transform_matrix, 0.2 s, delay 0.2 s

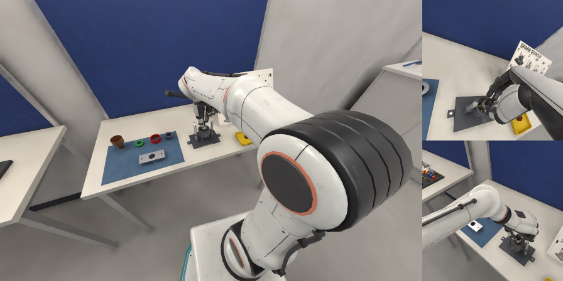R 599 30 133, -1 -1 -100, 88 -48 -1, 23, tips 21 44 176, 34 89 178, 9 89 178, -14 58 93, -30 57 83. Camera 19 136 592, 68 -17 -72, -25 -97 0
matrix: 0.476 0.879 -0.011 0.599 0.879 -0.476 -0.007 0.030 -0.011 -0.006 -1.000 0.133; gripper: 0.023; thumb: 0.021 0.044 0.176; index: 0.034 0.089 0.178; middle: 0.009 0.089 0.178; ring: -0.014 0.058 0.093; little: -0.030 0.057 0.083

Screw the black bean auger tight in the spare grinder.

matrix: 0.143 0.990 -0.004 0.599 0.990 -0.143 -0.001 0.030 -0.002 -0.004 -1.000 0.135; gripper: 0.024; ring: -0.014 0.057 0.094; little: -0.031 0.056 0.085
